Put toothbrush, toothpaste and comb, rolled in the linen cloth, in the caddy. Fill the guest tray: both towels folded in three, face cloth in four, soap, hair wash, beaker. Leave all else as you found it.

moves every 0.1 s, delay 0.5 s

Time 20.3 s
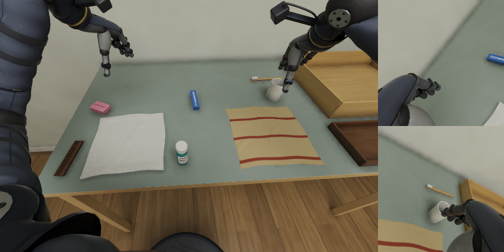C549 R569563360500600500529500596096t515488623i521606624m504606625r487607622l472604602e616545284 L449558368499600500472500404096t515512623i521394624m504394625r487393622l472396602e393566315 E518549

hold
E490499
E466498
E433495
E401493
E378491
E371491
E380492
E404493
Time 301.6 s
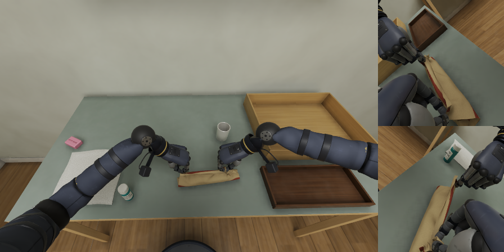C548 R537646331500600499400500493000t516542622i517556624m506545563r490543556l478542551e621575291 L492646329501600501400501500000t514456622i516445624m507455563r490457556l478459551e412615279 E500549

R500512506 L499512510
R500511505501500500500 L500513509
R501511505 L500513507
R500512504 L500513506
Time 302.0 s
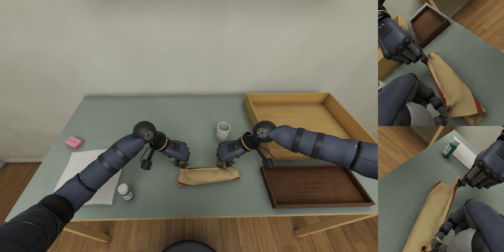C548 R537650336500600499400500493000t516542622i517556624m506545563r490543556l478542551e618577293 L491649334501600501400501500000t513455622i516445624m507455563r490457556l478459551e414614282 E500549

R500512503 L500514505
R500511502 L500513504
R500510502 L499511502
R499509501i502486495 L500508502
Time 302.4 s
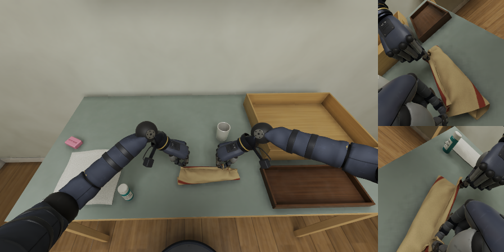C548 R537655338500600500400500493000t516542622i517556624m506545563r490543556l478542551e616580294 L491654338501600501400501500000t513455622i516445624m507455563r490457556l478459551e416615283 E500549

R500507500 L500506501
R500505499 L500503501
Rt502515494
hold
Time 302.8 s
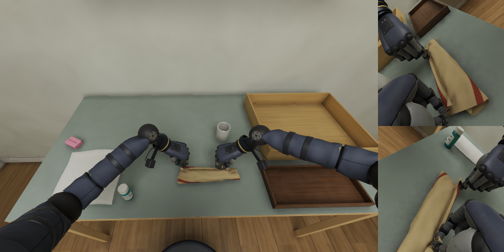C548 R537659339500600500400500493000t515542622i517556624m506545563r490543556l478542551e614582294 L491660340501600501400501500000t513455622i516445624m507455563r490457556l478459551e417615283 E500549

hold
Ri503486494
hold
R501504499 L500502500
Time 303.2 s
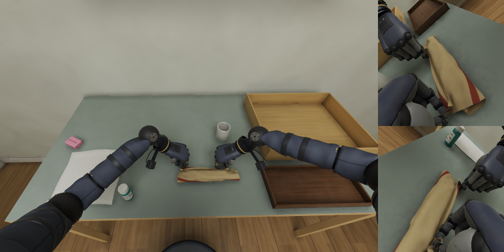C548 R537661340500600500400500493000t515542623i516556624m506545563r490543556l478542551e614583295 L491661341501600501400501500000t513455622i517445624m507455563r490457556l478459551e418616283 E500549

R501505499 L500504500
R501505499 L500505500
R500504499 L500504500
hold
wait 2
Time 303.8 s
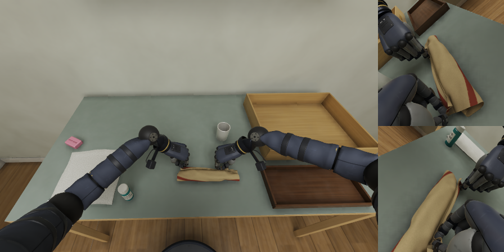C548 R537661340500600500400500493000t516542623i518556624m506545563r490543556l478542551e614583295 L491662340501600501400501500000t513455622i516445624m507455563r490457556l478459551e418616282 E500549

Rt501514494 Lt504487495
Rt500508497i500491497m500500502r500499502l500500501 Lt503493497i502510496m500500502r500501502l500501501
Rt499498500i499499500m500499507r500498506l500499503 Lt502504501i500502500m499501507r500501503l501502505
Rt499492502i499504502r500497507l501498507 Lt502510502i499496501r500501506l501503506
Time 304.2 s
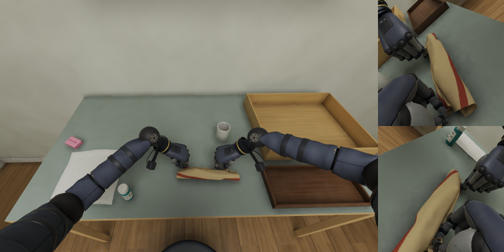C548 R537662340500600500400500493000t516542623i518556624m506545563r490543556l478542551e613584295 L491663341501600501400501500000t513455622i516445624m507455563r490457556l478459551e418616282 E500549

Rt499491502i499505501r500499507l501498506 Lt502511502i499495501r500501505l501501506
Rt500492502i499505501m500500502 Lt501508501i499495501m500500502
Rt500494500i498507500m500500502r500500502l500499502 Lt500507501i498492501m500500502r500500502l500500503
Rt500493500i498510500m500500502r500500502 Lt500506500i498489500m500500502r500500502
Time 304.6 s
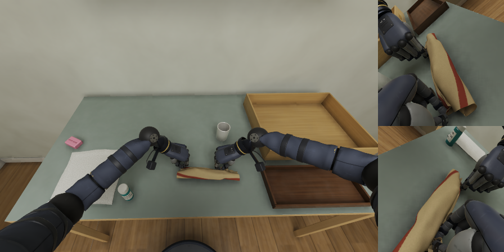C548 R537662340500600500400500493000t516542623i517556624m506544564r490542557l478542552e613584295 L491663341501600501400501500000t513456622i517444624m507455564r490458557l478459552e418616282 E500549

Rt500493500i498510500m500500502r500500501 Li498489500m500500502r500500502
Rt500497500m500500502 Lm500500502r500500502
Rm500500502 Li499495500
Lm500500501
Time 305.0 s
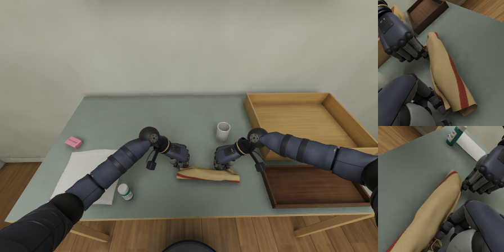C548 R537663340500600500400500493004t515533625i516560625m506544570r490540565l479539558e613584295 L491663340501600501400501500003t515467624i516441625m506456570r490459562l479461558e418616282 E500549

Rt500506499i501497499 Li500499500m500501501r500501501
Rt501511498i502491498m500500498r500500498l501501498 Li500501501
Rt501516496i502485497m500500497r500500497 Li500502501
Rt501515495i502484496m500500497l501501497 Li500503501
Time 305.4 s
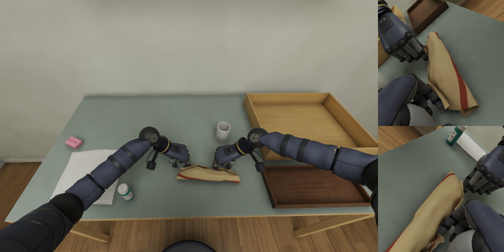C548 R537663340500600500400500493015t515527624i514570625m507544573r490540566l478539559e613584295 L491663340501600501400501500013t515472624i515431625m506456573r490459565l478461560e418616282 E500549

Rt501508497i501492498m500500497r500500497 Li500503500
R500498501t500501500i500499500m500500497r500500497l500500498 L500499501i500503500
R500496503t500498501i500502501m500500497r500500497l500500498 L500497502i500503499
R500493504t500497502i500504502m500500497r500500497l500500498 L499494503
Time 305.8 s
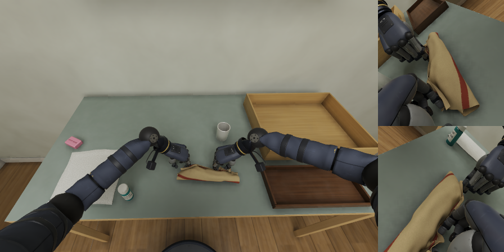C548 R537663340500600500400500493005t515534623i516565624m507544573r490540565l479539558e613584295 L491663340501600501400501500013t515472624i515430625m506457574r490460566l478461560e418616282 E500549

R500490505t500496502i499504502m500500497r500501498l500501498 L499491504
R500488504m500500499 L498488505
R499488503m500500501r499501500l500500501e501491504 L498486504
R499488502500505500500t500497501i500502500m500500502r500500501 L497486502
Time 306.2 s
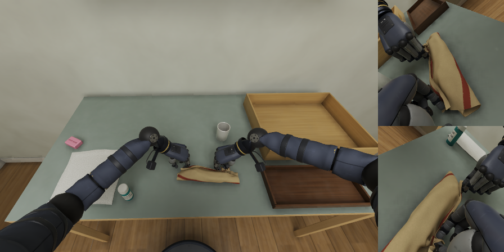C548 R537662340500600500400500493000t516541621i516557623m507544569r490540561l479540555e613584295 L491662341501600501400501500012t515472624i515433626m506457574r490460566l478461560e418616283 E500549

R499487501500511500500t500494501i500502500m499500505r500500502l501498503 L497486500
R499488499499514500500t499487501i499509501m499500505r500499506l501498503 L495486499
R498488498500515500500t499493501i499503501m500500505l501498503 L493486498
R496489497500516500500t500489500i500508500m500500502r500500504l500500502 L489487497
